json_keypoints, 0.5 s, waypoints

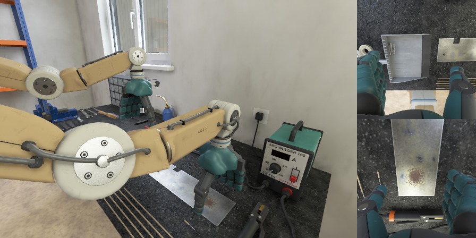R 671 -349 64, 2 1 -100, 100 0 2, 142, tips 0 -86 180, 43 82 184, 14 82 184, -14 82 184, -43 82 184. L 674 69 213, 0 0 -100, 0 -100 0, 156, tips 0 97 180, 43 -93 183, 14 -93 183, -14 -93 183, -43 -93 183. Camera 275 -569 474, 67 66 -34, 70 -71 1
{"right": {"points": [668.9, -349.8, 184.4, 590.0, -349.3, 62.9, 752.2, -348.7, 66.0], "thumb": [0.0, -86.2, 180.5], "index": [42.7, 81.8, 183.8], "middle": [14.2, 81.8, 183.8], "ring": [-14.2, 81.8, 183.8], "little": [-42.7, 81.8, 183.8]}, "left": {"points": [674.0, 69.1, 332.6, 673.9, -19.0, 212.5, 673.3, 157.4, 212.7], "thumb": [0.0, 96.6, 180.2], "index": [42.7, -93.4, 183.4], "middle": [14.2, -93.4, 183.4], "ring": [-14.2, -93.4, 183.4], "little": [-42.7, -93.4, 183.4]}}

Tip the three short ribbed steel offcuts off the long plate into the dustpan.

{"right": {"points": [644.6, -346.4, 249.4, 562.2, -345.5, 128.5, 729.6, -345.0, 130.3], "thumb": [0.0, -88.7, 180.1], "index": [42.7, 84.9, 183.6], "middle": [14.2, 84.9, 183.6], "ring": [-14.2, 84.9, 183.6], "little": [-42.7, 84.9, 183.6]}, "left": {"points": [673.6, 69.0, 332.8, 673.5, -19.0, 212.7, 672.9, 157.4, 212.9]}}
